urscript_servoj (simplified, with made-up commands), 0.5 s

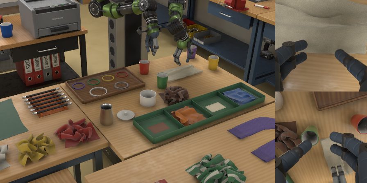R joints -21 -20 130 -20 -75 -149, 376 -146 207, 0 0 -100, -98 18 0, 30, tips 0 -24 145, 12 22 147, -12 22 147. L joints -37 -4 95 -34 -113 -61, 364 79 87, 0 0 -100, 1 100 0, 45, tips 0 32 145, 12 -31 147, -12 -31 147. Torso joints 777. Base. Camera 1860 -1159 1003, -73 46 -50, 52 85 1
right: servoj([-0.3712, -0.3543, 2.2608, -0.3567, -1.3008, -2.6005])
right: rq_move(195)
right: set_thumb([0.000, -0.024, 0.145])
right: set_index([0.012, 0.022, 0.147])
right: set_middle([-0.012, 0.022, 0.147])
left: servoj([-0.6457, -0.0731, 1.6633, -0.6014, -1.9787, -1.0653])
left: rq_move(164)
left: set_thumb([0.000, 0.032, 0.145])
left: set_index([0.012, -0.031, 0.147])
left: set_middle([-0.012, -0.031, 0.147])
set_torso([0.777])
set_base([0.000, 0.000, 0.0000])

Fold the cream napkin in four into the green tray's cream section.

right: servoj([-0.3712, -0.3556, 2.2552, -0.3574, -1.2941, -2.5981])
right: rq_move(194)
right: set_thumb([0.000, -0.025, 0.145])
right: set_index([0.012, 0.023, 0.147])
right: set_middle([-0.012, 0.023, 0.147])
left: servoj([-0.6460, -0.0731, 1.6561, -0.5995, -1.9727, -1.0608])
left: rq_move(162)
left: set_index([0.012, -0.031, 0.146])
set_torso([0.725])
set_base([0.000, 0.000, 0.0005])
